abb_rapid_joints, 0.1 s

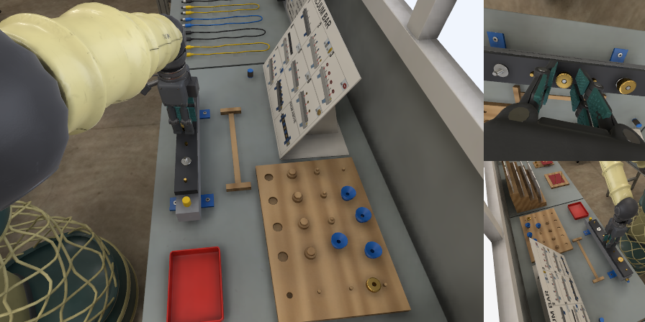R joints 133 35 45 116 -64 -62 -82, 652 -136 102, 0 0 -100, 61 80 0, 35. Torso joints 531. Camera 485 -692 668, 31 52 -80, 84 -54 -3
MoveAbsJ [133.0,34.5,44.6,116.2,-63.7,-61.8,-81.9], vmax, fine, tool0;
g_MoveTo 35.3;
Set_torso [530.5];

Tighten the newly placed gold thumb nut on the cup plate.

MoveAbsJ [130.5,36.5,47.9,116.3,-66.1,-64.3,-106.9], vmax, fine, tool0;
g_MoveTo 34.7;
